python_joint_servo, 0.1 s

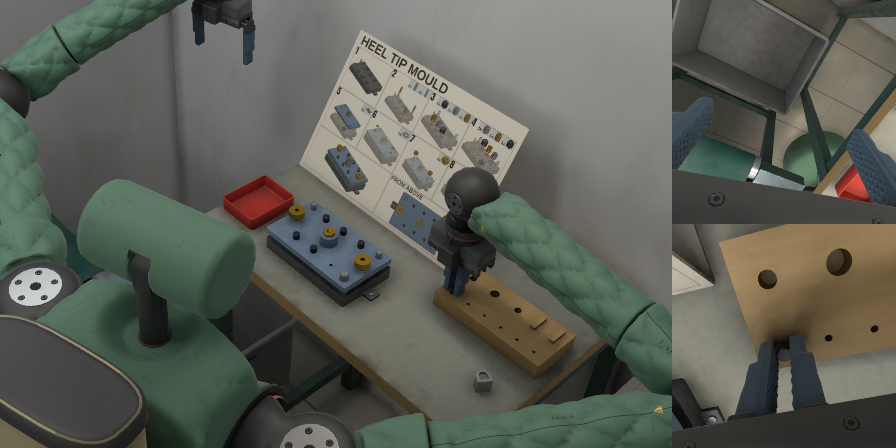R joints 101 54 -90 126 -80 94 -94, 604 -196 51, 0 0 -100, -24 -97 0, 12. L joints 93 57 -67 90 92 -115 34, 797 453 189, 0 0 -100, 0 -100 0, 110. Torso joints 456. Camera -594 -631 1283, 65 37 -66, 54 -84 6
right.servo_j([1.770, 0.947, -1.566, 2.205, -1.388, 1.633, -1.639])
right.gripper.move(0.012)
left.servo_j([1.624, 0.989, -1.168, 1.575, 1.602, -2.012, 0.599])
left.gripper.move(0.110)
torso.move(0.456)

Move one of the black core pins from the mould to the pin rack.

right.servo_j([1.769, 0.947, -1.566, 2.203, -1.387, 1.633, -1.640])
right.gripper.move(0.027)
